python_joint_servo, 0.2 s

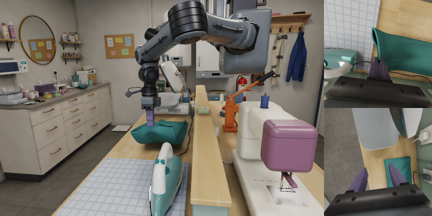R joints 124 22 -129 99 -76 22 67, 505 -223 304, 0 -26 -97, -100 0 0, 60. L joints 100 59 -113 118 -74 -2 -32, 408 304 174, 1 -1 -100, 0 -100 1, 5. Torso joints 631. Base. Camera 210 1111 452, 17 -95 -25, -99 -17 -3
right.servo_j([2.171, 0.382, -2.248, 1.724, -1.332, 0.390, 1.164])
right.gripper.move(0.060)
left.servo_j([1.748, 1.031, -1.978, 2.057, -1.295, -0.040, -0.566])
left.gripper.move(0.005)
torso.move(0.631)
base.move(0.000, 0.000, 0.000)

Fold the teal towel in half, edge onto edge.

left.servo_j([1.959, 1.018, -2.111, 2.083, -1.336, 0.048, -0.549])
left.gripper.move(0.000)
